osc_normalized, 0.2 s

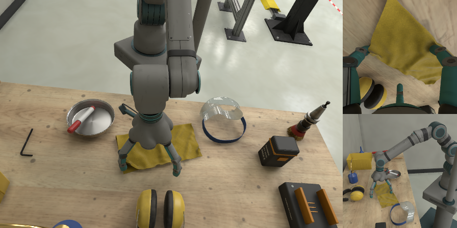R 410 455 27, -1 15 -99, -93 36 6, 165, tips 0 -92 181, 83 49 180, -77 45 181. Camera 666 662 654, -52 -36 -78, -70 70 15

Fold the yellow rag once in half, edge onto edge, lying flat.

[0.000, 0.000, 0.000, 0.000, 0.000, 0.000, -0.81, 0.000, -0.019, -0.009, 0.020, 0.016, -0.008, -0.019, 0.009, -0.006]
